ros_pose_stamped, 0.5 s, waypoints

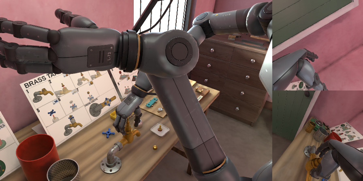R 543 -76 130, -1 1 -100, 69 73 0, 48, tips 17 14 124, 26 79 124, 6 78 125, -13 40 66. L 620 245 624, 93 -33 17, -33 -94 -2, 96, tips 17 13 122, 29 -106 123, 6 -107 125, -18 -107 121. Base. Camera 408 544 721, 14 -82 -55, -98 -17 0
right_pose: {position: {x: 0.5427, y: -0.0764, z: 0.1297}, orientation: {x: -0.369, y: -0.930, z: -0.002, w: 0.007}}
right_gripper: {position: 0.0478}
right_thumb: {thumb_x: 0.0165, thumb_y: 0.0142, thumb_z: 0.1239}
right_index: {index_x: 0.0264, index_y: 0.0787, index_z: 0.1244}
right_middle: {middle_x: 0.0056, middle_y: 0.0784, middle_z: 0.1246}
right_ring: {ring_x: -0.0131, ring_y: 0.0403, ring_z: 0.0663}
left_pose: {position: {x: 0.6202, y: 0.2445, z: 0.6244}, orientation: {x: 0.633, y: -0.115, z: 0.756, w: 0.123}}
left_gripper: {position: 0.0960}
left_thumb: {thumb_x: 0.0169, thumb_y: 0.0126, thumb_z: 0.1220}
left_index: {index_x: 0.0291, index_y: -0.1060, index_z: 0.1235}
left_middle: {middle_x: 0.0056, middle_y: -0.1069, middle_z: 0.1246}
left_ring: {ring_x: -0.0180, ring_y: -0.1070, ring_z: 0.1210}
base: {forward: 0.0000, left: 0.0000, turn_left: 0.000}

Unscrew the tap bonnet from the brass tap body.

right_pose: {position: {x: 0.5462, y: -0.0762, z: 0.1332}, orientation: {x: -0.784, y: -0.621, z: -0.004, w: 0.004}}
right_gripper: {position: 0.0222}
right_thumb: {thumb_x: 0.0175, thumb_y: 0.0344, thumb_z: 0.1209}
right_index: {index_x: 0.0249, index_y: 0.0655, index_z: 0.1234}
right_middle: {middle_x: 0.0056, middle_y: 0.0674, middle_z: 0.1226}
right_ring: {ring_x: -0.0131, ring_y: 0.0403, ring_z: 0.0653}
left_pose: {position: {x: 0.6211, y: 0.2454, z: 0.6243}, orientation: {x: 0.633, y: -0.115, z: 0.756, w: 0.123}}
